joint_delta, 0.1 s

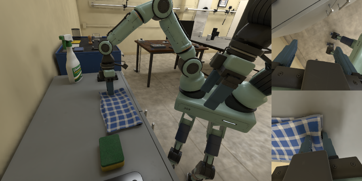R joints 63 10 14 100 2 51 -12, 222 -507 17, 12 13 -99, -66 -73 -17, 30. L joints -31 17 18 98 -21 62 -30, 293 -81 183, 10 -24 -97, -99 -12 -7, 94. Torso joints 279. Camera 673 -137 382, -76 -37 -53, -46 89 4

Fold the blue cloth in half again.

R489500503505494493517495 L500500500499500500500500
